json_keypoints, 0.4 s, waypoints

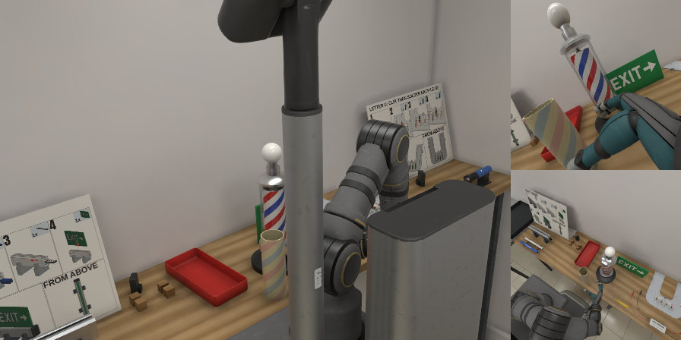R 313 -177 112, 36 89 -27, 93 -37 -1, 79, tips 12 -7 104, 17 85 106, 4 85 105. Base. Camera -574 607 831, 75 -54 -39, -60 -80 -6
{"arm": {"points": [270.4, -284.1, 143.8, 267.5, -158.2, 112.4, 359.3, -195.2, 111.4], "thumb": [12.5, -6.8, 104.4], "index": [17.4, 84.7, 105.5], "middle": [3.6, 84.7, 105.2]}, "base": [0.0, 0.0, 0.000]}

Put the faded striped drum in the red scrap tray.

{"arm": {"points": [304.1, -211.3, 127.9, 301.5, -85.0, 98.1, 393.2, -121.9, 97.8], "thumb": [12.5, -6.4, 104.5], "middle": [3.6, 84.1, 105.2]}}
